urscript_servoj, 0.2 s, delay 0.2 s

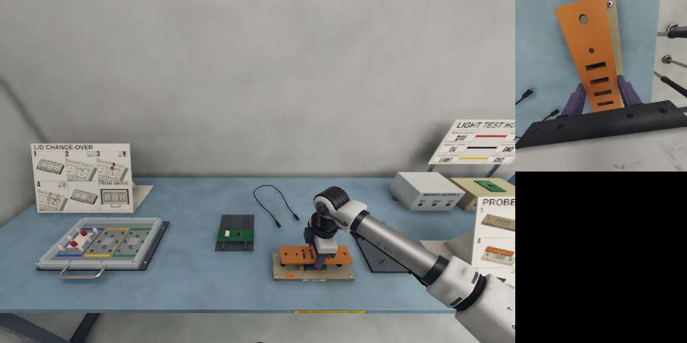R joints 90 93 -89 127 -87 89 -54, 583 -172 71, 0 -1 -100, -100 -3 0, 56. Torso joints 680. Base. Camera 258 2 609, 82 2 -57, 2 -100 0
servoj([1.5725, 1.6219, -1.5546, 2.2192, -1.5253, 1.5559, -0.9501])
rq_move(126)
set_torso([0.680])
set_base([0.000, 0.000, 0.0000])

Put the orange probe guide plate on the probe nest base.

servoj([1.5699, 1.6142, -1.5653, 2.2368, -1.5323, 1.5468, -0.9293])
rq_move(146)
